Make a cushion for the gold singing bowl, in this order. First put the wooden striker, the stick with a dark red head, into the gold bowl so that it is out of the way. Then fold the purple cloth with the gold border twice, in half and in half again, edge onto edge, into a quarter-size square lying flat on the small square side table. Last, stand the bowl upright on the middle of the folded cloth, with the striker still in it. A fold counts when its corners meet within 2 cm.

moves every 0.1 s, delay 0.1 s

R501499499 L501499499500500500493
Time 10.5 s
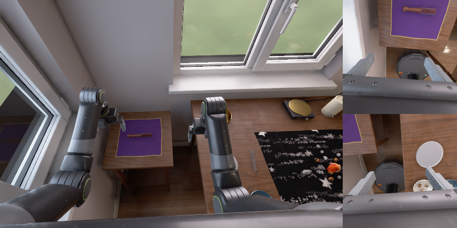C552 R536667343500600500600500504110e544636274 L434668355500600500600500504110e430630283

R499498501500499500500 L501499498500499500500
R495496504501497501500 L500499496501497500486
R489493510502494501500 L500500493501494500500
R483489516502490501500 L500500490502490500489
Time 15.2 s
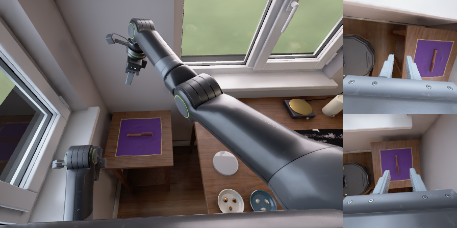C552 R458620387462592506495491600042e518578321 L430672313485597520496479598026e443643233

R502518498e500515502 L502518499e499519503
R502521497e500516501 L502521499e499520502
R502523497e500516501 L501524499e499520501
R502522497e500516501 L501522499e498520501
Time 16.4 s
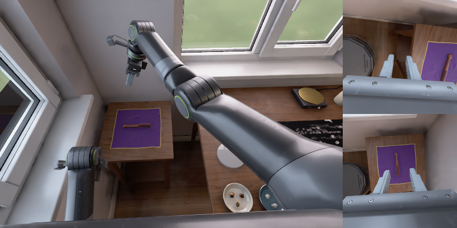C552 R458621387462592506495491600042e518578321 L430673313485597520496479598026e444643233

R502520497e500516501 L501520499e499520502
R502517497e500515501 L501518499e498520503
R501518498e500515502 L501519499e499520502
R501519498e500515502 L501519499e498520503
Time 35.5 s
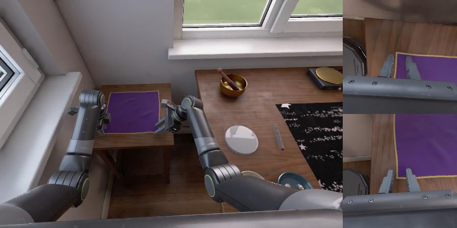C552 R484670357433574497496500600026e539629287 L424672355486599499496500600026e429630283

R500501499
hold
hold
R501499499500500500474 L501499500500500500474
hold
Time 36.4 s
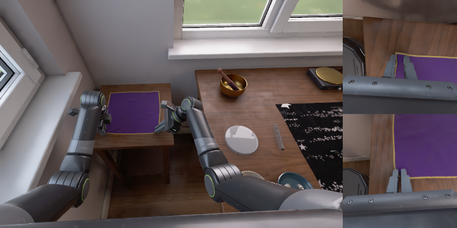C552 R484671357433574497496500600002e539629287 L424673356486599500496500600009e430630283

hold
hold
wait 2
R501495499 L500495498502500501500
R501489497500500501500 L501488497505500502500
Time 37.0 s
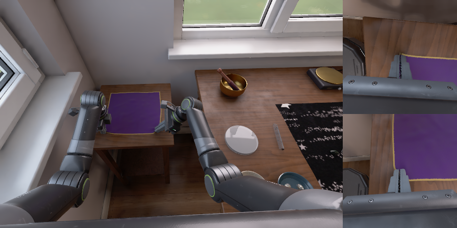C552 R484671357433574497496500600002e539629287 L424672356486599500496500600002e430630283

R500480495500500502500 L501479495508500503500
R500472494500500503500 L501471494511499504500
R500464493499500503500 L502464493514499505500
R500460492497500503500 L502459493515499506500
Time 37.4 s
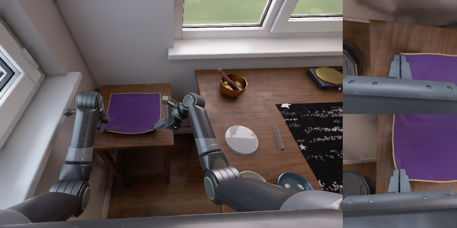C552 R484661355431572497496500600002e539630286 L424662354481597514496485599002e431633278

R500458493496500503500 L501457493515498506500
R501458494495500503500 L501457494515498506500
R501462495495500503500 L501460496513498506500
R501468496496500503500 L501467496511498506500
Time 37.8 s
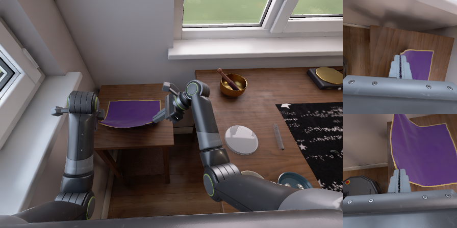C552 R484643353428569493497506600002e538629288 L425644351473590535496463593002e434636273

R501478497497500502500 L500476497508499504500
R500486498498499501500 L500485497505499502500
R500493498 L500492499
R500498499499500500500
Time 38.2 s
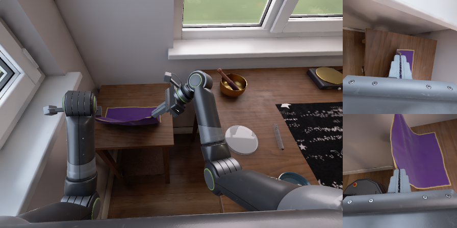C552 R484635352426567490496510599002e539627291 L424635350468584543496453588002e438637272

hold
R501499499
hold
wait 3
R500503501501500500500 L501503501499500500500
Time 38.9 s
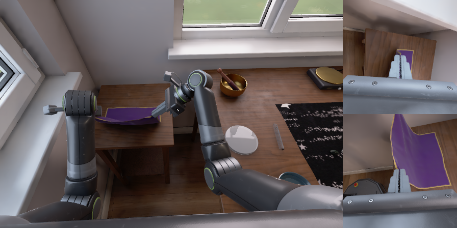C552 R484634352426567490496511599002e539627292 L424634350468584543496453588002e438637272

R501507503502500499500 L501508504498501499500
R501513507504500497500 L500514508495501498500
R500518512506500495500 L499519513493501496500
R500522518508500493500 L500522519492502495500
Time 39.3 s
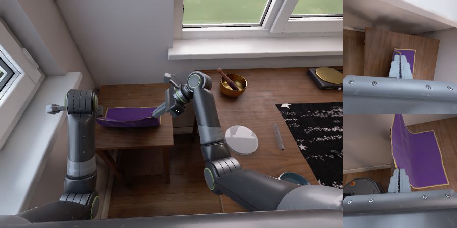C552 R484638354428569492496507600002e539627292 L424638353469586540496457590002e437636274

R500523523510500491500 L500523524492502495500
R500522527511500491500 L500521527492502495500
R500520529512501491500 L500518529493502495500
R501519530513502490500 L500518530495502495500
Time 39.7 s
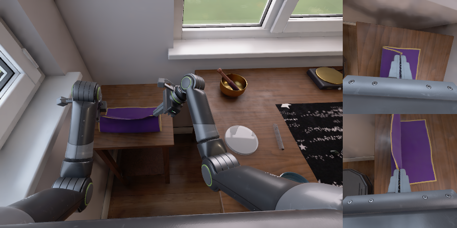C552 R484649366438578504496492600002e536624295 L424650364478594527496471596002e431629285

R501520530513502490500 L499519530497501496500
R500521528512502491500 L499521528498501497500
R500522526512502492500 L500522525499501498500
R501521523510502493500 L500522522500501498500
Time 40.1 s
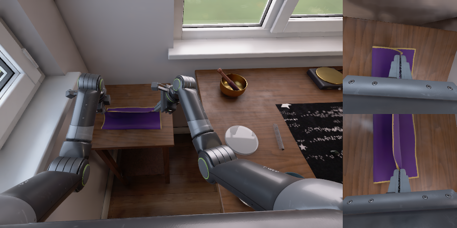C552 R484658377449584518496477597002e534621298 L424658376483596522496477597002e429624293

R501519519508503494500 L500520519
R501514515506502496500 L500516515
R500510511504501498500 L501512511
R501506508502501499500 L501508507
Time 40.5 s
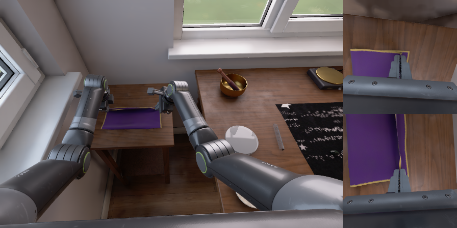C552 R484667386457585529496466594002e533617301 L423668385485596522496478597002e430619299

R501504504501501499527 L501504503500500500526
L501501501
hold
hold
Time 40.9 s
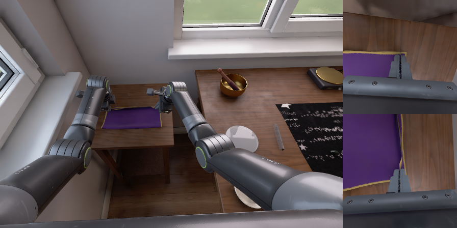C552 R484669389458586531496464593011e533615303 L423671387485596522496478597012e431617302

hold
hold
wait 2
R501499501 L501499501
R501499504 L501499504
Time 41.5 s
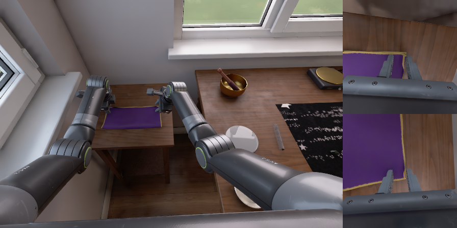C552 R484669389458585531496464593029e533615303 L423671387485596522496478597028e431617302

R501499509 L500498510
R501499513 L500497514
R501497515 L500495516
R502493515 L500492515
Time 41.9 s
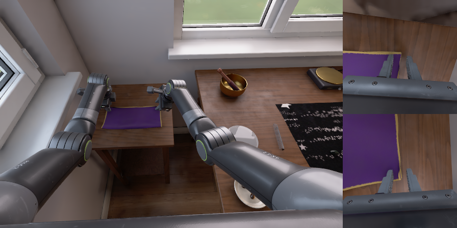C552 R484669393458585531496464593029e533611308 L423670392485596522496478597028e432613306

R506485511 L500486509500502500500
R511477505500502501500 L501481503500505500503
R517472500499506501500 L501483498500509501500
R522472497497510501500 L502489494499513501500
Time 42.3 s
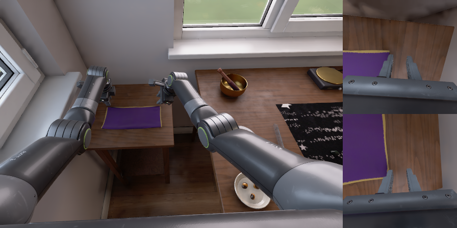C552 R487662399459585532499465594029e535608311 L423664397486596522501478597028e431607310

R525474496496513502500 L502495492498516501500
R527477496496515503500 L501498493499518502504
R528479496496517503500 L501499493499518502500
R529478496495517502500 L501498493498518502500
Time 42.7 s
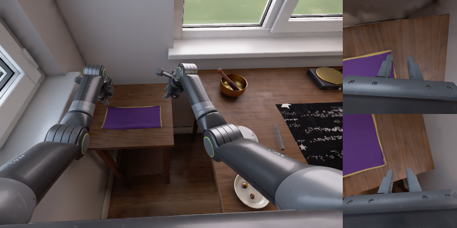C552 R496653398462586535516469594029e539612309 L423663395489597523523480595032e430610308

R529477496495516502500 L501499492498518502500
R528478496495517503500 L502499492498518501500
R528479495495517503500 L502499492499517501500
R529478496496516502500 L501499492499517501503
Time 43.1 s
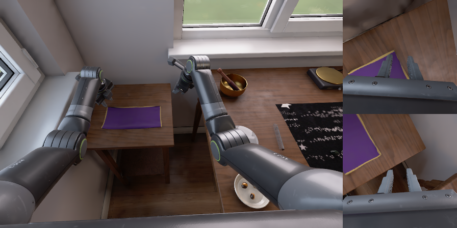C552 R509643396468587538542477588029e544615307 L423663392493597523549483586032e428612305

R530479496496516502500 L501499492498518502500
R531480497495517502500 L502498493498518502500
R535482499495517503500 L502499493498518501500
R539484502495516503500 L501499492498518501500
